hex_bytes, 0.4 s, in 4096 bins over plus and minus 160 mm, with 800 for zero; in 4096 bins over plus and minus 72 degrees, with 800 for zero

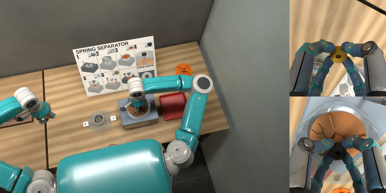R -45 1113 438, 0 100 0, 4 0 100, 21, tips 0 -17 122, 17 0 122, 0 17 122, -17 0 122. L -471 1046 360, 0 100 0, -99 0 17, 20, tips 0 17 122, 15 0 122, 0 -17 122, -19 0 122. Base. Camera 1246, -1 92 40, 100 1 0

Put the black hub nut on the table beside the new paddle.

8018007FB7FF7FF323F3E800800800800800800800800800800800800800800800800800800F5280080080080080080080080180C800800800800800800
